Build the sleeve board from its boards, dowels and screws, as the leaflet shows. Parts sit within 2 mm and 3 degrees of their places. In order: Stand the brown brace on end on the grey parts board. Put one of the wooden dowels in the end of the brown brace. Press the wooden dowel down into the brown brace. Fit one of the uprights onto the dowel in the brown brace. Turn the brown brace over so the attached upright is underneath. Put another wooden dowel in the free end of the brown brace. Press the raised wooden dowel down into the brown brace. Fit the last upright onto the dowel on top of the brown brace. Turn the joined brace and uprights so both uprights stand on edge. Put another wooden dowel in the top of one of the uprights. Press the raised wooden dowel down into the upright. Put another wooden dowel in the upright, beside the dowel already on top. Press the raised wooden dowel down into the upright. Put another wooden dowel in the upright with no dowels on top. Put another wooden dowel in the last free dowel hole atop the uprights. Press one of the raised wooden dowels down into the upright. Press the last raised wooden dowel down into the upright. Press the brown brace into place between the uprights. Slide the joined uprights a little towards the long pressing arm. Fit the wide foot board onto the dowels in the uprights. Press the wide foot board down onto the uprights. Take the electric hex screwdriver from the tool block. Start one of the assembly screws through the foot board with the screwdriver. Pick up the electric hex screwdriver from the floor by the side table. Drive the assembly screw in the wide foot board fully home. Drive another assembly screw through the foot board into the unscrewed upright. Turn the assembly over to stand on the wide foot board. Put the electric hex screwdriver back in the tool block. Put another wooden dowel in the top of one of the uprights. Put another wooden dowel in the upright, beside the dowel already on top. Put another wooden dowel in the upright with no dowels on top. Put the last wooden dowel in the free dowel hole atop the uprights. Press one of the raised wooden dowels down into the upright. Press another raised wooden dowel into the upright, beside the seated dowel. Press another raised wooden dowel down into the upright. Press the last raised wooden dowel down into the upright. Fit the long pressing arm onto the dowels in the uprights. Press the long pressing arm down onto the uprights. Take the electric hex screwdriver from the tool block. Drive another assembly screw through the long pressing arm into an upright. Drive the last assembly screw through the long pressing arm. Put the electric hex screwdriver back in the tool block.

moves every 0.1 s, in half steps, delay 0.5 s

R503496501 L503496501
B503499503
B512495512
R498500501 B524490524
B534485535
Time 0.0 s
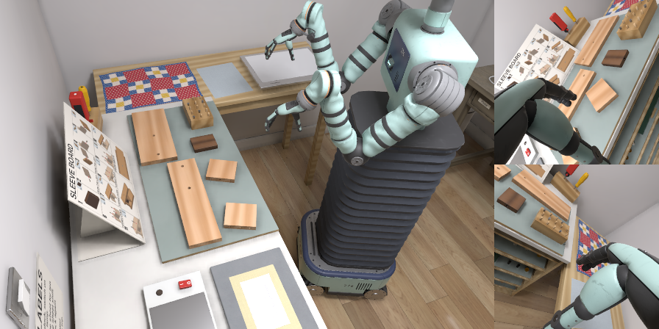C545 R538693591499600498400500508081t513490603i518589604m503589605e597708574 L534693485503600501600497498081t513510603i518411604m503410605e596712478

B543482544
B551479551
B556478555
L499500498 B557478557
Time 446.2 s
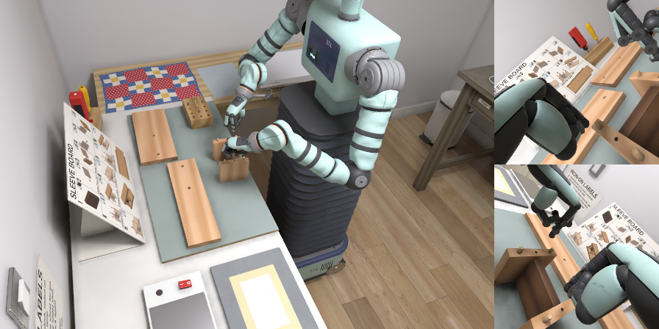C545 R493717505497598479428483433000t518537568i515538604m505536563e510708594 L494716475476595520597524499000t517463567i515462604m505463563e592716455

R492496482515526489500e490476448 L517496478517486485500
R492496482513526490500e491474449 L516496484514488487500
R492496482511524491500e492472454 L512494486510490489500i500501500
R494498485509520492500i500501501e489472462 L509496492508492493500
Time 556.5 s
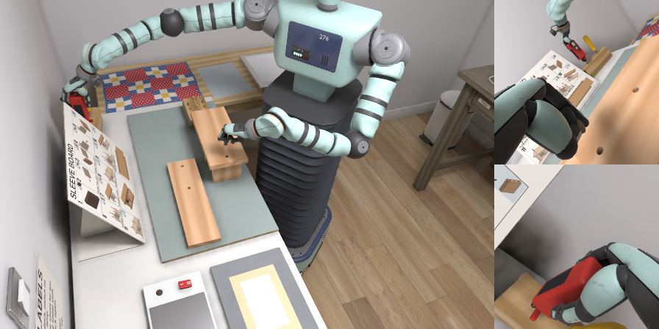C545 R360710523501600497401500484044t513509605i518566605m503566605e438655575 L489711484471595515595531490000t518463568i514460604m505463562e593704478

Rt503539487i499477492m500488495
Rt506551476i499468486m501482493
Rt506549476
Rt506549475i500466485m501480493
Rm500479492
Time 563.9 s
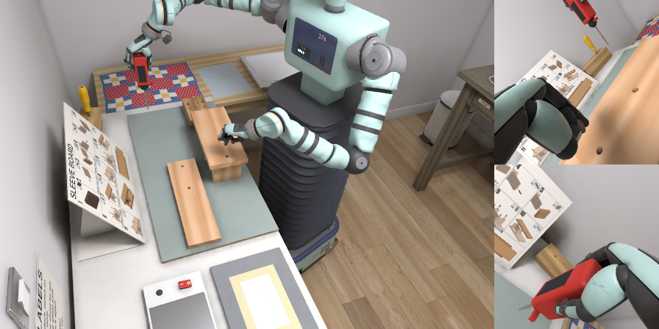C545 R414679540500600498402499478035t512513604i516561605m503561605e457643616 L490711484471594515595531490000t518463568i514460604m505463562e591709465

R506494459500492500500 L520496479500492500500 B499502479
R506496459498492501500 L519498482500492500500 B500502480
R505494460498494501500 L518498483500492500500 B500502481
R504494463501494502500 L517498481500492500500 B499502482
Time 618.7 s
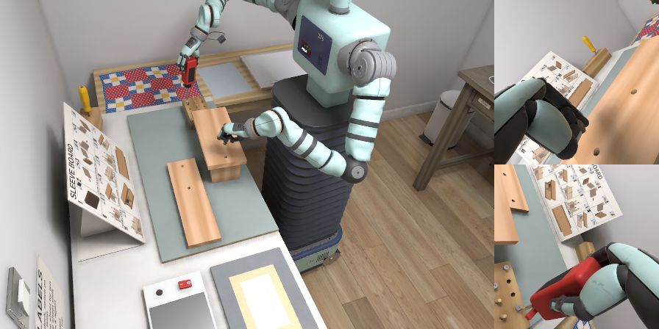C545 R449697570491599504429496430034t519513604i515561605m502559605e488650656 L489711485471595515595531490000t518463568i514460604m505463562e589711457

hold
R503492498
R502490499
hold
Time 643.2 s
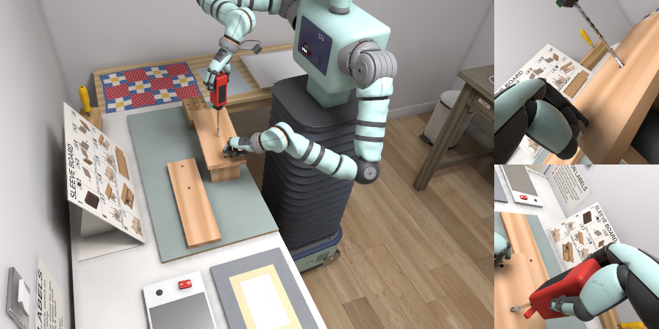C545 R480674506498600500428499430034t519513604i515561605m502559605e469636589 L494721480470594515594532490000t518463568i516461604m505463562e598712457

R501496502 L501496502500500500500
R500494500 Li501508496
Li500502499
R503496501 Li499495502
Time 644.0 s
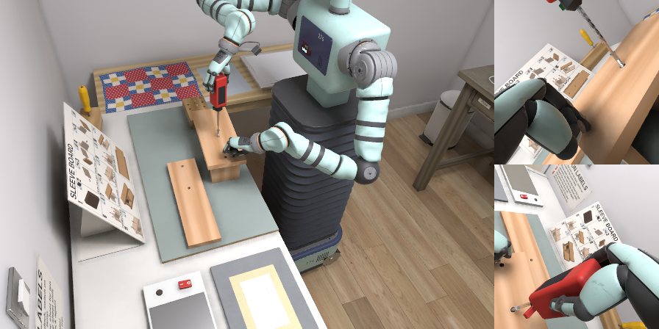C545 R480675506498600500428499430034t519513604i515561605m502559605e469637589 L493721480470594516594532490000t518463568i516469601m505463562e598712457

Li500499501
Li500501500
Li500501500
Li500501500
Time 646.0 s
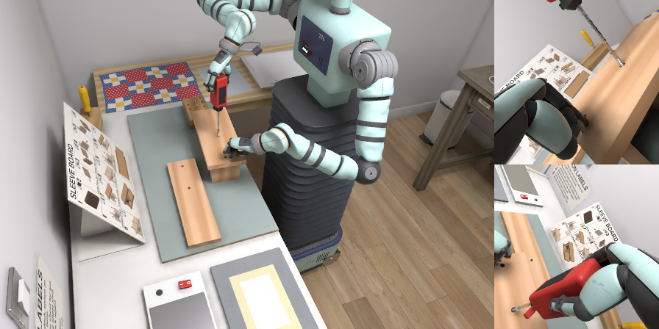C545 R481675506498600500428499430034t519513604i515561605m502559605e469637589 L494721480469594516594533490000t518463568i514460604m505463562e598712457

R494512501
hold
R497512502 Li499497501
Rt509550474i501467485 Li499496501
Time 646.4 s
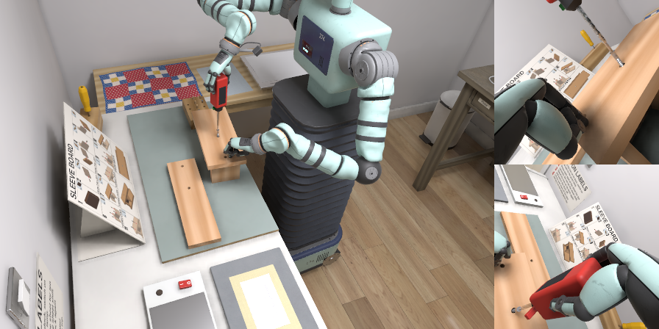C545 R481675506498600500428498430034t517513604i515561605m502560605e469638589 L494721480469594516594533490000t518463568i514459605m505463562e598712457

R497512502 Li499497501
Li500501500
R497510502t513550474 L497510502i500499500
R497512502 Li500501500
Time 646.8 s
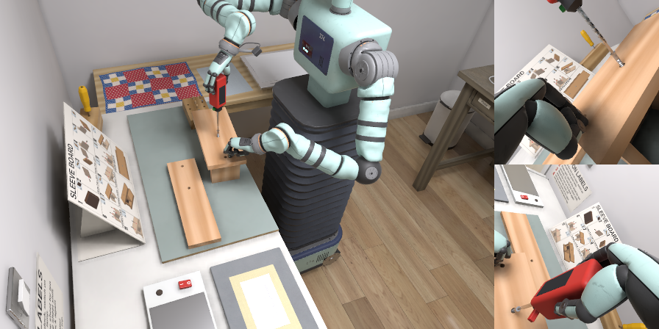C545 R480675506498600500429498430035t510513604i516560605m503561605e469638589 L494721480469594515594533490000t518463568i514459605m505463562e598712457

Rt515550473
hold
hold
Rt515550472
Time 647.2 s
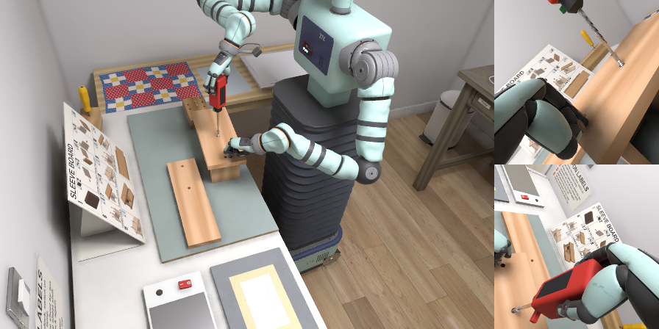C545 R480676506498600500429498430035t509513604i518560605m504562605e469638589 L494721480469594515594533490000t518463568i514459605m505463562e598712457

hold
hold
hold
hold
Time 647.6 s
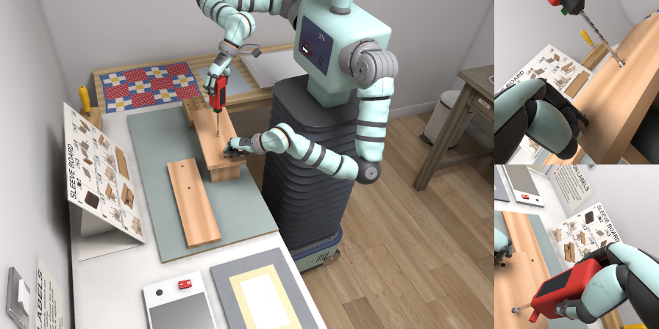C545 R480677506498600500429498429035t511513604i518560605m504562605e469639589 L494721480469594515594533490000t518463568i514459605m505463562e598712457

Rt505550474m500483493
hold
hold
hold
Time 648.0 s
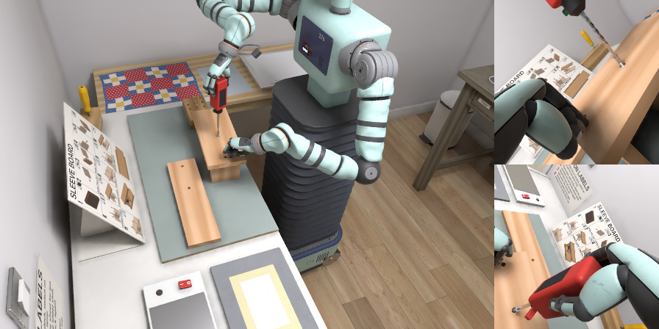C545 R480677506498600500429499429034t521513604i518560605m503559605e469639589 L494721480469594516594533490000t518463568i514460605m505463562e598712457

hold
Rt498549475i500467485m502486495
hold
hold
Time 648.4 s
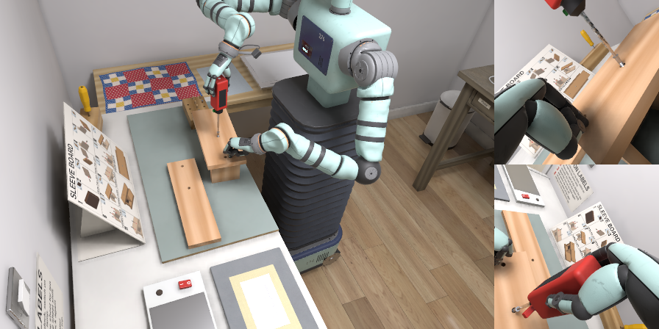C545 R480677506498600500429498430033t526513604i517560605m502557604e469639589 L494721480469594516594533490000t518463568i514460605m505463562e598712457

Rt499549475m501484493
hold
hold
hold
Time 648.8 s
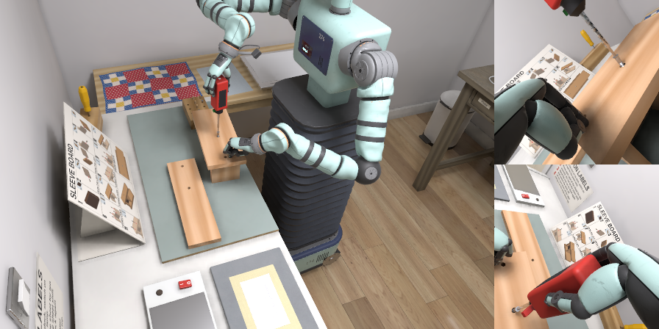C545 R480677506498600500429498429033t524514604i516560605m503558605e469639589 L494721480469594516594533490000t518463568i514460605m505463562e598712457

hold
hold
R499506503
R499508503
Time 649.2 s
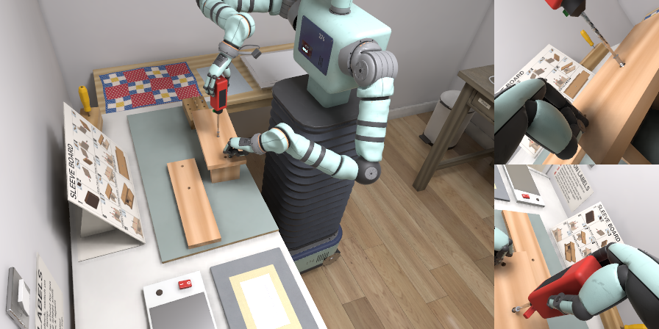C545 R480677506498600500429499429034t523514604i516561605m503559605e469639589 L494721480469594516594533490000t518463568i514460605m505463562e598712457

R498510501t499549475
R497512502
hold
R497512502
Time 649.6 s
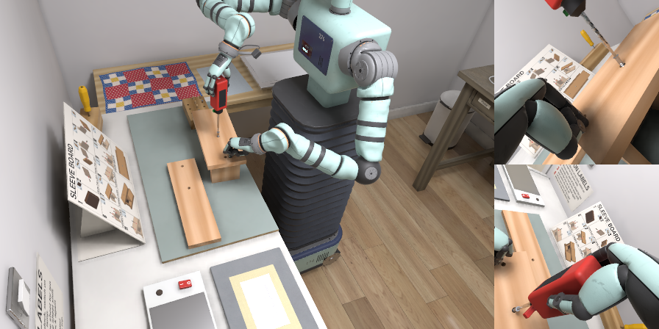C545 R480677506498600500429498430033t524514604i516560605m503558605e469639589 L494721480469594515594533490000t518463568i514460605m505463562e598712457

Rm501480492 L497512502
R497512502
Rt511550474m500478491 Li500501500
R497512502
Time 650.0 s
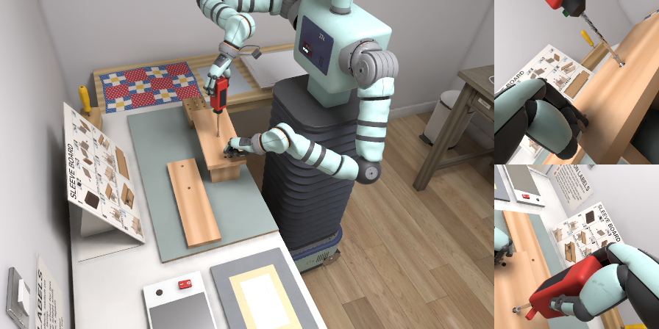C545 R480677506498600500429498429035t517513604i516560605m503561605e469640590 L494721480469594515594533490000t518463568i514459605m505463562e598712457

R497512502t515550473
hold
R497512502
hold
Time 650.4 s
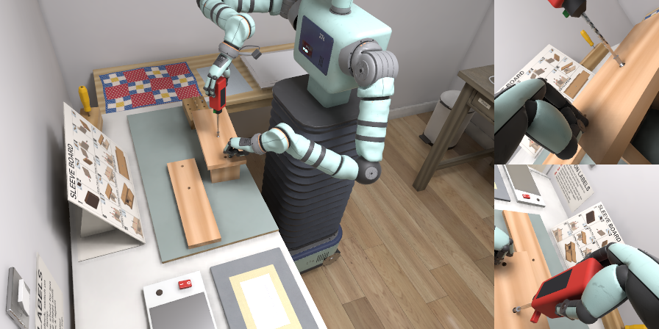C545 R480678506498600500429498429036t510513604i517560605m504563605e469640590 L494721480469594515594533490000t518463568i514459605m505463562e598712457

Rt514551472
hold
hold
hold
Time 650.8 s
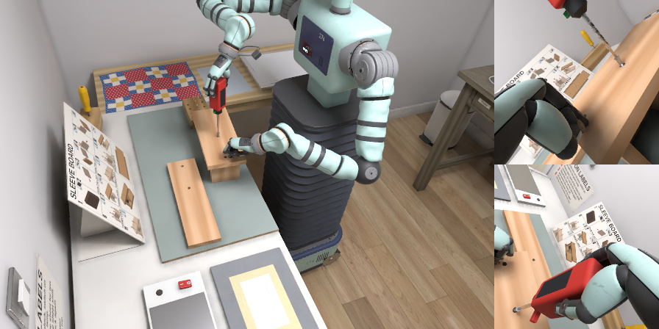C545 R480678506498600500430498429036t512513604i517560605m503562605e469640590 L494721480469594515594533490000t518463568i514460605m505463562e598712457

hold
hold
Rt513551472 Li500499500
hold
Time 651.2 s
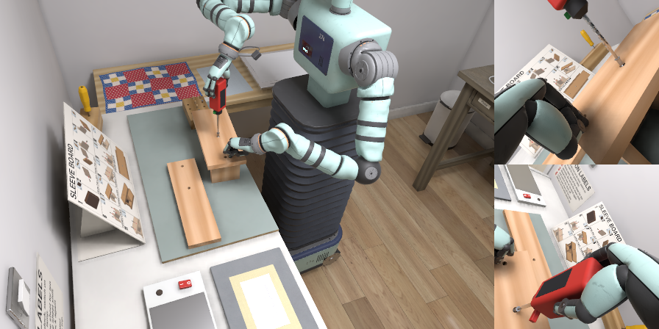C545 R480679506498600500430499429036t513513604i517560605m503562605e469640590 L494721480469594515594533490000t518463568i514460605m505463562e598712457

R499506503m501480492
hold
Rt503550474m501483493
hold
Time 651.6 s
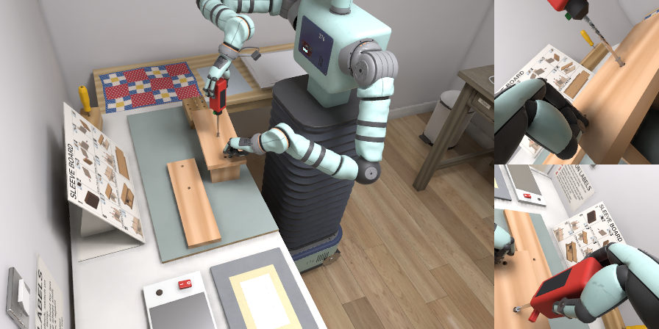C545 R480679506498600500430499429035t517513604i517560605m503561605e469641590 L494721480469594515594533490000t518463568i515460604m505463562e598712457

hold
Rt498548475m502485494 Li500498501
hold
hold
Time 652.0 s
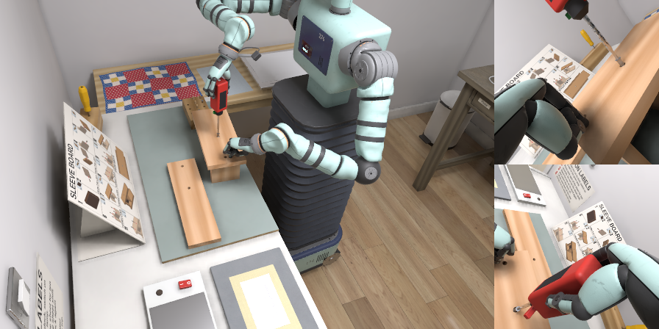C545 R480679506498600500430498429033t526514604i516560605m502558604e469641590 L494721480469594516594532490000t518463568i515461604m505463562e598712457

Rt496548476
hold
hold
hold
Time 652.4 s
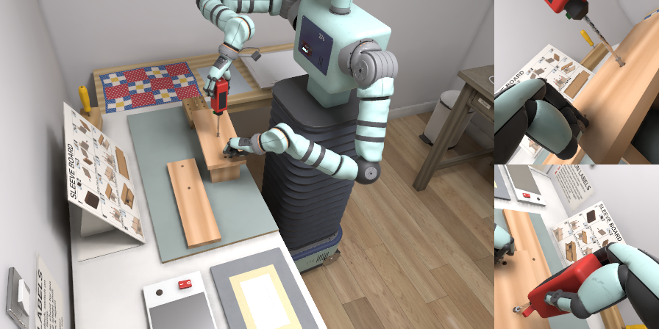C545 R480679506498600500429498429032t528514603i515560605m502558604e469641590 L494721480469594515594533490000t518463568i515460605m505463562e598712457

Rt503550474m502481492 Li499499500
hold
Rt510551473m501478491
Li499498501
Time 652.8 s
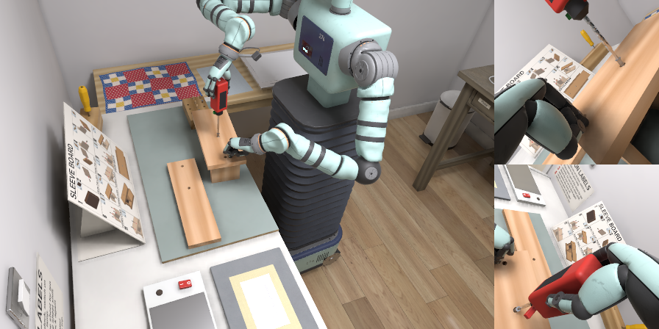C545 R480679506498600500429498429035t519513604i516560605m502561605e469641590 L494721480469594515594533490000t518463568i515460605m505463562e598712457

Rt516551473m499475490
hold
R498504501t518551472
R497508502
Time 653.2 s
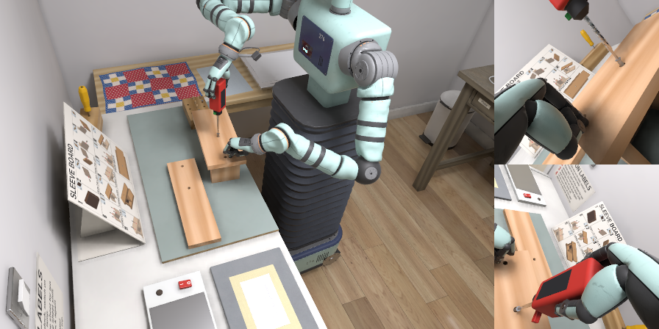C545 R480679506498600500430498429036t509513604i518560605m505564606e469641590 L494721480469594516594533490000t518463568i515460604m505463562e598712457

R497512502
R497514502 Li500499500
Rm500477491
R497514502 Li500501500
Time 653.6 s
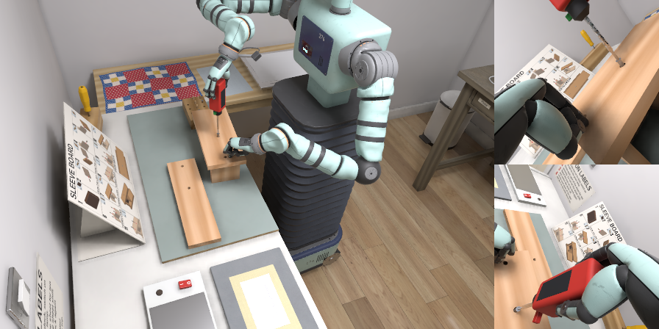C545 R480679506498600500430498429036t511513604i518560605m504564606e469641590 L494721480469594516594533490000t518463568i514459605m505463562e598712457

Li500501500
R497514502
R497514502
R497514502
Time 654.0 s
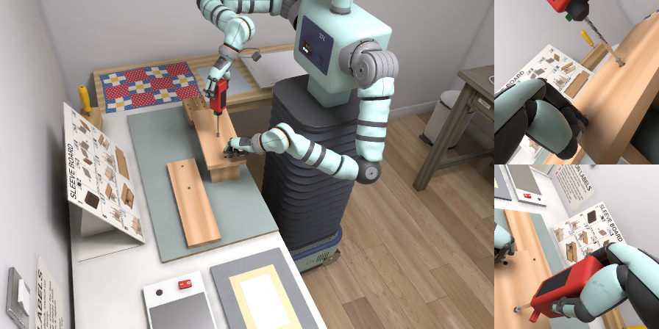C545 R480680506498600500430498429036t517512604i517560605m504562605e469641590 L494721480469594515594533490000t518463568i514458605m505463562e598712457

Li500501499
R498514504 Li500502499
hold
R497512502
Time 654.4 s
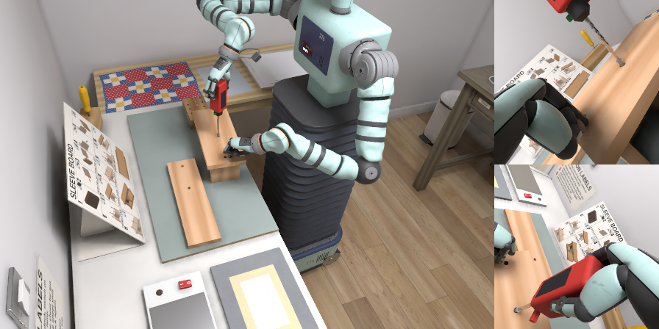C545 R480680506498600500430498429036t517512604i517560605m503562605e469642590 L494721480469594515594533490000t518463568i514459605m505463562e598712457

R497514502
Li500503499
Rt509552472m501478491
hold
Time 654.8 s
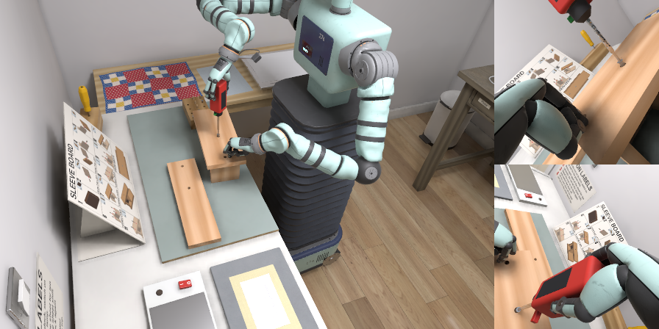C545 R480681506498600500430498428037t516512604i517560605m503563606e469642590 L494721480469594515594533490000t518463568i514458605m505463562e598712457

Li500504499
hold
Li501504499
hold
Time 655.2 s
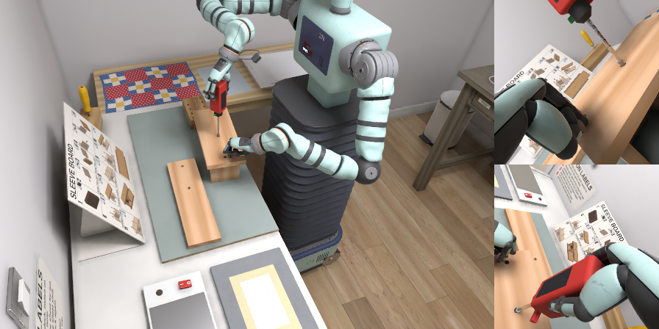C545 R480681506498600500430498429036t519512604i517560605m503562605e469642590 L494721480469594515594533490000t518463568i514458605m505463562e598712457

hold
hold
Li500504499
hold
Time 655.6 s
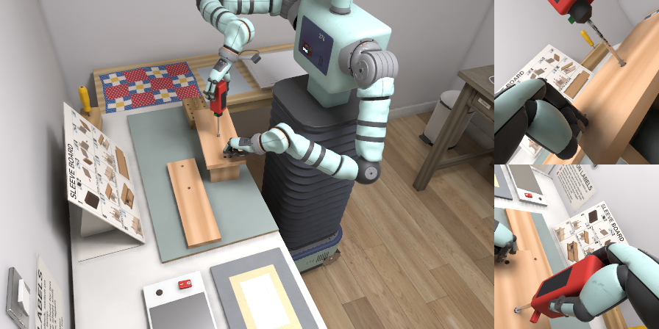C545 R480681506498600500430498428037t519512604i517560605m504563606e469643590 L494721480469594515594533490000t518463568i514459605m505463562e598712457

Li500505498
hold
hold
Li501506498
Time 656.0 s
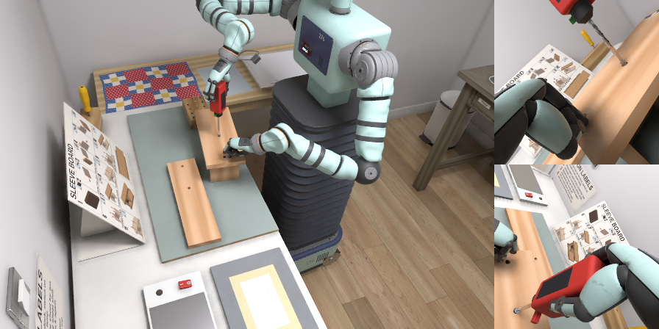C545 R480682506498600500430498428037t518512604i517560605m504563606e469643590 L494721480469594516594533490000t518463568i514459605m505463562e598712457

hold
R498504501i500468486m500476490
hold
Li501506498
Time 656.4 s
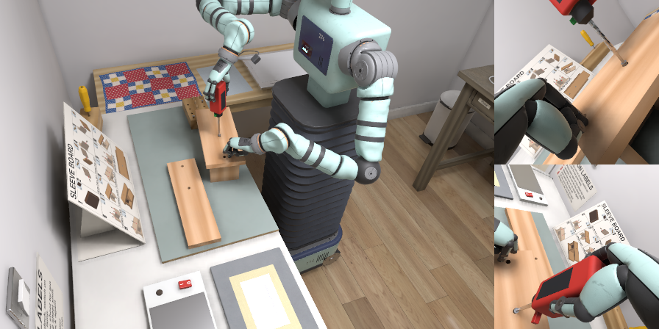C545 R480682506498600500430499428038t517511605i517560605m504564606e469643590 L494721480469594516594533490000t518463568i514458605m505463562e598712457

hold
R501502502500498500500t501551474
R501502502500492500500 Li501506498
R502502503500486500500
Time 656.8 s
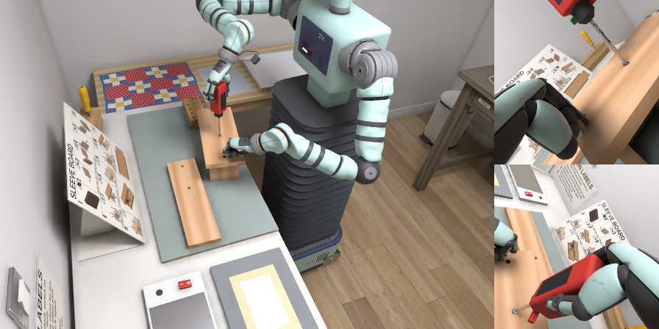C545 R480682506498600500430499429036t524511604i516560605m504561605e469643590 L493721480469594516594533490000t518463568i514459605m505463562e598712458

R500500504500482500500t496550475m500482492
R501500502500484500500 Li501506498
R503500501500486500500t492548476
R502500499502492499500
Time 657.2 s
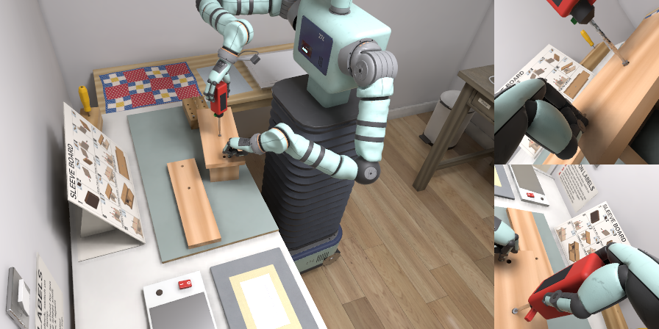C545 R480682506498600500435498424033t531513603i515559605m504558605e469644591 L493721480469594516594533490000t518463568i514459605m505463562e598712458

hold
Rt489547476
hold
Rt487546478i503470487m501484493
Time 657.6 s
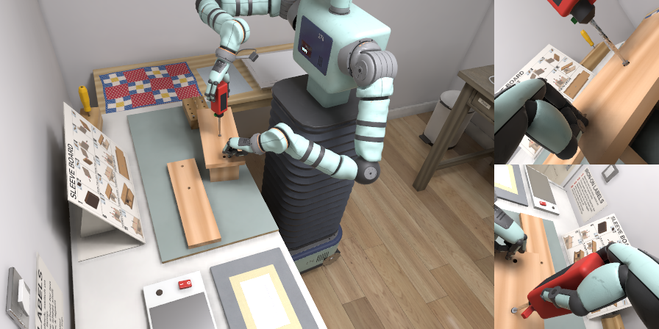C545 R480683506498600499445498417030t534515603i514559604m503557604e468646593 L493721480469594516594533490000t518463568i514459605m505463562e598712457

Rt485541484i503474490m501487494
Rt484535489i503478493m501489496
R502500503500506500500t486529492i501482495m500490496
R501500506497512499500t490523495i501488497m500491497
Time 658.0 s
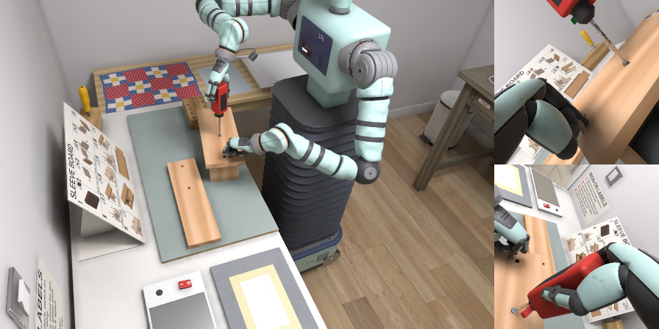C545 R480683506498600500445499416030t533515603i514559604m503557604e468646593 L493721480469594516594533490000t518463568i514459605m505463562e598712458

R503502505497516499500t501520497i499491498m499490497
R501502506499520498500t514519498i499494499
R502500508499522498500t521517500i499497500m497487497
R502500508499522498500t522517500i499499500m497487497
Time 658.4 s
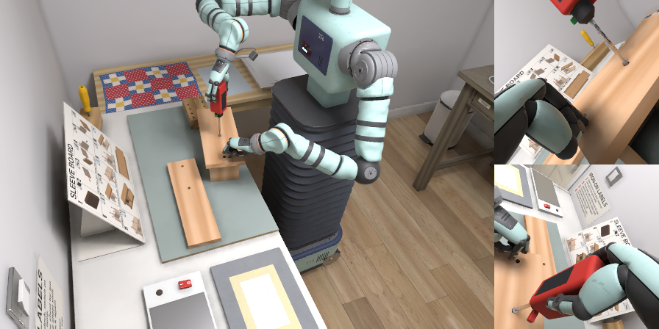C545 R480682506498600499444498417039t509510604i518559605m505564606e468646593 L493721480469594516594533490000t518463568i514459605m505463562e598712458

R503500505499520498500t521517500i499499500m497487497 Li501507497
R504502500502516499500t517517500i499499500m498488498
R501502502502510499500t510514499i500497499 Li501507497
Rt502505500
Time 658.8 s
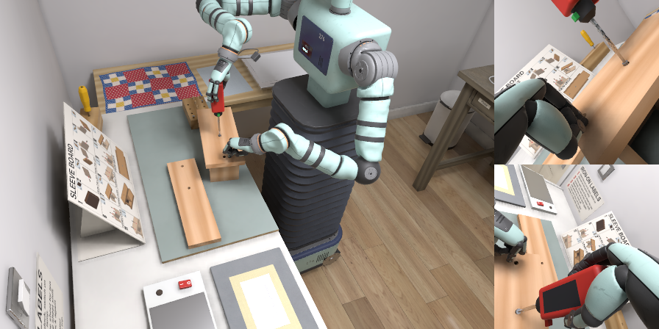C545 R481682507499600497436497423041t497508602i518557605m506568606e468645593 L493721480469594516594533490000t518463568i514459605m505463562e598712458

hold
Rt496505499i500498500m499494499
R499500503t496504499i500497500m500497500 Li502509496
Rt495498501i500504502m500501501 Li502509496
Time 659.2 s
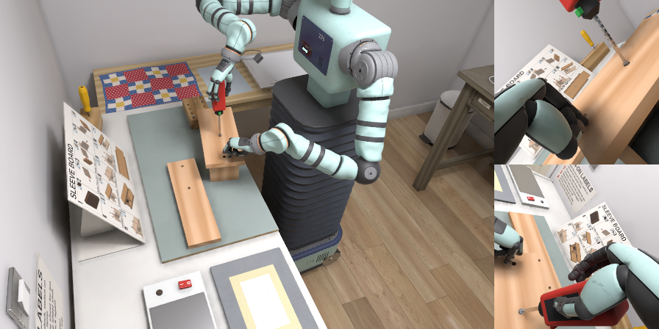C545 R483682507500600497430498429029t517518604i517556605m504563605e469643591 L494721480469594516594533490000t518463568i514458605m505463562e598712458

R502496499t498501501i500499501m500497501
Rt499502501i500498501m500496501 Li501507497
R501496502t500505500i500495500m500495500
Rt500505500i500495500m500495500 Li500505498
